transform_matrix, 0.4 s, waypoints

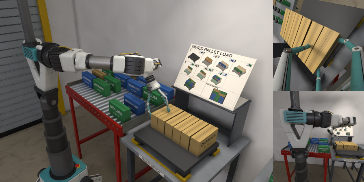R 481 -555 927, -2 -56 -83, 16 82 -55, 131, tips 0 -41 203, 76 43 199, -76 44 200. Base. Camera -515 -1197 1674, 67 59 -46, 66 -75 0
matrix: -0.987 0.161 -0.024 0.481 0.147 0.817 -0.558 -0.555 -0.070 -0.554 -0.830 0.927; gripper: 0.131; thumb: 0.000 -0.041 0.203; index: 0.076 0.043 0.199; middle: -0.076 0.044 0.200
base: 0.000 0.000 0.000

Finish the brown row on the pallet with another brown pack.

matrix: -0.987 0.160 -0.025 0.482 0.146 0.816 -0.559 -0.546 -0.069 -0.556 -0.829 0.930; gripper: 0.130; index: 0.076 0.044 0.199; middle: -0.076 0.043 0.199
